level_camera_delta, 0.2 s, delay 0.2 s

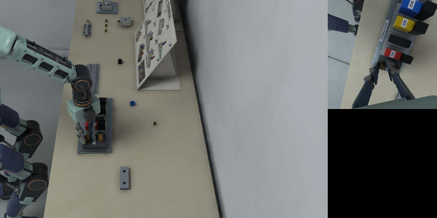R -208 1096 916, 0 100 0, 79 0 61, 26. Camera 1157, 5 71 70, 100 -7 0

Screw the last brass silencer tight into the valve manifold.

R500504500500501500500
